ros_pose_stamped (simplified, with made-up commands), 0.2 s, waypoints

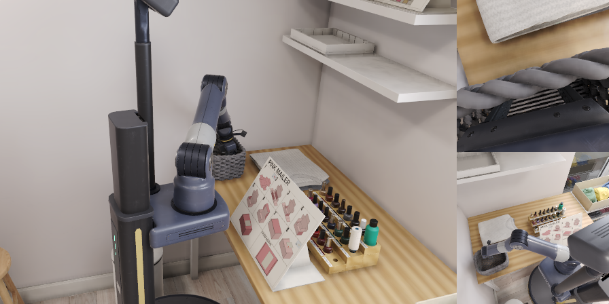R 453 460 31, 26 -3 -97, -12 -99 0, 87. Base. Camera -482 -1271 1034, 42 80 -44, 89 -45 4
pose: {position: {x: 0.4529, y: 0.4600, z: 0.0311}, orientation: {x: 0.990, y: -0.059, z: 0.132, w: 0.008}}
gripper: {position: 0.0866}
base: {forward: 0.0000, left: 0.0000, turn_left: 0.000}

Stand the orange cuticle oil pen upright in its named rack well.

pose: {position: {x: 0.4544, y: 0.4599, z: 0.0266}, orientation: {x: 0.989, y: -0.058, z: 0.132, w: 0.008}}
gripper: {position: 0.0854}
base: {forward: 0.0001, left: 0.0000, turn_left: 0.000}
